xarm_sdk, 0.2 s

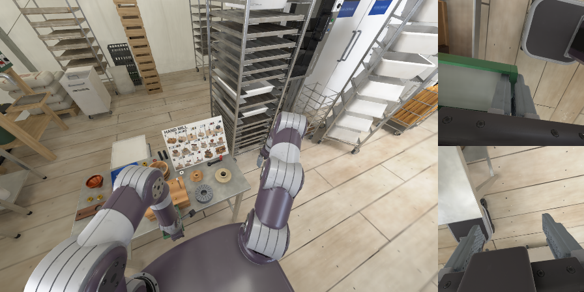R 398 -504 165, 0 0 -100, 0 -100 0, 94. L 265 76 63, 7 1 -100, -100 -2 -7, 9. Base. Camera 15 -33 881, 63 -26 -73, -39 -92 0
right.set_servo_cartesian([397.9, -503.7, 164.7, -179.9, 0.1, 0.0])
right.set_gripper_position(850)
left.set_servo_cartesian([264.6, 76.0, 63.0, -175.8, 0.4, -88.8])
left.set_gripper_position(82)
base.move(0.0, 0.0, 0.0)

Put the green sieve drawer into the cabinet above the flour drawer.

right.set_servo_cartesian([397.9, -503.8, 164.8, -180.0, 0.1, 0.0])
left.set_servo_cartesian([268.1, 75.3, 67.4, -177.4, 0.6, -89.3])
left.set_gripper_position(0)
base.move(0.1, 0.0, 0.0)
